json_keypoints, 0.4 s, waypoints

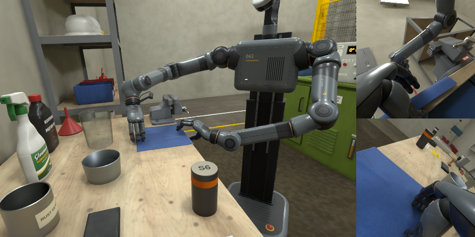R 568 -418 16, 1 0 -100, 72 69 0, 45, tips 17 16 123, 26 78 124, 6 77 124, -15 78 121. L 417 -281 -4, 7 -88 -47, -4 46 -89, 45, tips 17 -16 124, 26 -77 125, 6 -78 125, -15 -78 121. Camera 1153 131 355, -81 -49 -32, -50 86 -4
{"right": {"points": [567.3, -417.8, 136.1, 544.6, -440.4, 15.9, 591.7, -395.5, 16.3], "thumb": [16.5, 15.9, 123.3], "index": [26.4, 77.7, 124.0], "middle": [5.6, 77.3, 124.1], "ring": [-15.3, 77.6, 121.2]}, "left": {"points": [409.2, -175.3, 51.7, 416.1, -266.0, -33.1, 418.8, -296.3, 24.9], "thumb": [16.9, -15.9, 123.7], "index": [26.3, -77.5, 124.7], "middle": [5.6, -78.1, 124.6], "ring": [-15.4, -78.5, 121.1]}}

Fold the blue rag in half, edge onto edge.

{"right": {"points": [569.1, -416.1, 130.9, 549.6, -434.9, 10.8, 589.5, -396.7, 11.1], "thumb": [16.8, 20.9, 123.8], "index": [25.3, 71.3, 124.9], "middle": [5.6, 72.1, 124.6], "ring": [-15.3, 72.6, 121.2]}, "left": {"points": [410.2, -174.8, 52.9, 417.2, -267.6, -27.9, 419.6, -293.7, 21.9], "thumb": [16.9, -20.9, 123.7], "index": [26.3, -72.5, 124.7], "middle": [5.6, -73.1, 124.6], "ring": [-15.4, -73.5, 121.1]}}
